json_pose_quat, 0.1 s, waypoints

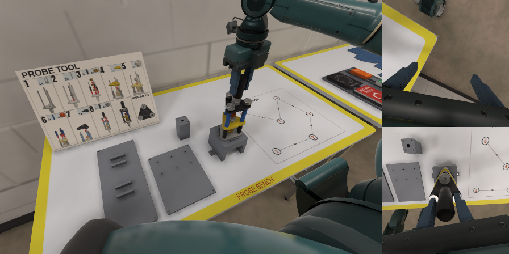R 429 -345 1077, 0 0 -100, 15 -99 0, 36. L 278 361 967, 0 -1 -100, -29 96 0, 110. Base. Head -26 46. Camera 102 -35 1357, 63 -30 -72, -43 -90 0
{"right": {"position": [0.429, -0.345, 1.077], "rotation": [0.002, -0.997, -0.075, 0.001], "gripper": 0.036}, "left": {"position": [0.278, 0.361, 0.967], "rotation": [0.000, 0.147, -0.989, 0.003], "gripper": 0.110}, "base": [0.000, 0.000, 0.000], "head": [-0.450, 0.798]}

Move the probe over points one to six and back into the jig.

{"right": {"rotation": [0.002, -0.997, -0.074, 0.001], "gripper": 0.000}, "left": {"position": [0.278, 0.361, 0.968], "rotation": [0.000, 0.142, -0.990, 0.001]}, "head": [-0.453, 0.798]}
